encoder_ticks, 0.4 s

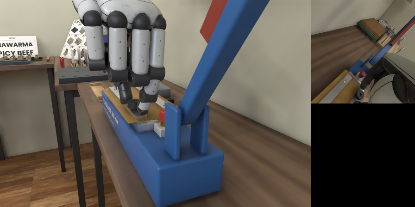R joints 5 -6 102 -63 90 53, 517 -165 101, -2 0 -100, 19 -98 0, 17, tips 21 39 176, 22 95 178, 9 61 105, -14 57 94, -30 56 83. Torso joints 204. Base. Camera 411 -507 205, 37 88 -31, 92 -39 0
2109,1983,3210,1328,3074,2655,17,21,39,176,22,95,178,9,61,105,-14,57,94,-30,56,83,204,0,0,2048

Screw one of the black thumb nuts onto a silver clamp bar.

2222,1872,3314,1638,2743,2250,18,21,39,176,22,95,177,9,62,105,-14,57,93,-30,56,84,204,0,0,2048
